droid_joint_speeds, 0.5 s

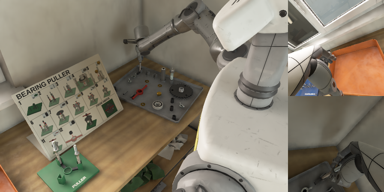R joints 65 75 -106 67 62 -44 101, 643 -739 97, 0 0 -100, 38 -92 0, 11, tips 16 35 134, 26 62 135, 6 63 135, -11 44 65. L joints 34 62 -12 127 53 -100 51, 596 373 342, 0 0 -100, -99 -11 0, 104, tips 9 10 133, 25 -112 135, 6 -113 135, -11 -113 131. Torso joints 782. Base. Camera 88 408 854, 33 -70 -63, -91 -42 0

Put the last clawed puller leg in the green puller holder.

[0.09, 0.11, 0.04, 0.12, 0.02, -0.10, -0.09, 1.00, -0.002, 0.002, 0.000, 0.000, 0.000, 0.000, 0.000, 0.000, 0.000, 0.000, 0.004, -0.008, 0.00, 0.00, 0.00, 0.00, 0.00, 0.00, 0.00, 0.00, 0.000, 0.000, 0.000, 0.000, 0.000, 0.000, 0.000, 0.000, 0.000, 0.000, 0.000, 0.000, 0.000, 0.000, 0.000, 0.000]
